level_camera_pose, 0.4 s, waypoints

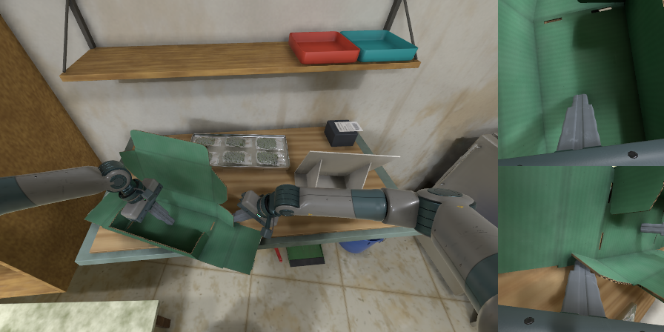R -57 682 404, -63 75 22, -71 -67 22, 0. L -278 689 398, 33 95 3, -28 12 -95, 0. Base. Head 0 46. Camera 1539, 0 72 69, 100 0 0
R486671351437575522429433522000 L430672350533595503472512405000 B500500500 E500500

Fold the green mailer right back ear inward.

R481671344444575533425436518000 L431675349533594502471512405000
